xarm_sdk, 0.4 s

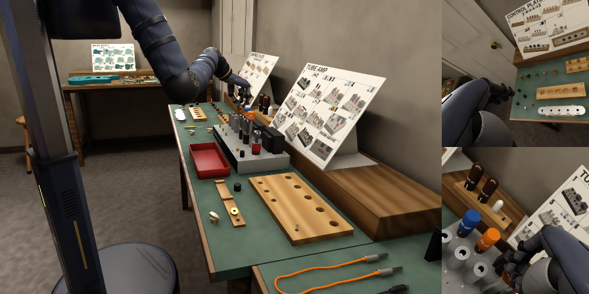R 520 -224 183, 11 -4 -99, 93 -34 11, 0, tips 9 39 121, 22 47 122, 4 59 125, -10 43 56, -22 42 51. L 459 332 453, 0 0 -100, -100 0 0, 96, tips 15 12 123, 21 -106 124, 4 -106 125, -13 -107 122, -28 -104 102. Base. Camera -291 -955 450, 64 66 -38, 72 -70 0
right.set_servo_cartesian([520.0, -223.6, 183.5, 173.6, -0.2, 69.9])
right.set_gripper_position(0)
right.move_thumb(8.9, 38.8, 121.1)
right.move_index(21.7, 46.8, 121.7)
right.move_middle(4.2, 59.2, 124.5)
right.move_ring(-10.0, 43.2, 55.7)
right.move_little(-21.8, 41.7, 50.9)
left.set_servo_cartesian([458.8, 332.3, 453.2, 180.0, -0.1, -90.0])
left.set_gripper_position(850)
left.move_thumb(15.0, 12.0, 123.1)
left.move_index(21.1, -105.7, 124.2)
left.move_middle(4.0, -106.2, 125.3)
left.move_ring(-12.6, -106.9, 121.5)
left.move_little(-28.2, -104.4, 102.2)
base.move(0.0, 0.0, 0.0)

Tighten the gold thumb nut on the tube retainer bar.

right.set_servo_cartesian([518.6, -229.6, 180.5, 173.9, 0.0, 54.3])
right.move_thumb(16.7, 50.9, 116.7)
right.move_index(21.9, 47.7, 121.3)
right.move_middle(5.5, 48.8, 120.1)
right.move_ring(-10.0, 42.2, 58.2)
right.move_little(-21.6, 41.7, 51.9)
left.set_servo_cartesian([458.8, 329.7, 453.9, 180.0, 0.0, -90.0])
base.move(-0.1, 0.0, -0.1)
